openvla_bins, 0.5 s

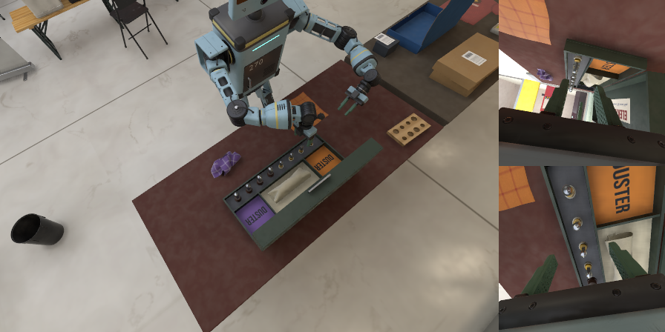R 274 -141 1218, 9 45 89, 61 69 -40, 81. L 516 -303 1296, -57 73 38, 60 69 -40, 40. Base. Camera 2036, -9 -45 -89

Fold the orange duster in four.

128 128 128 128 128 128 189 128 128 128 128 128 128 93 104 187 128
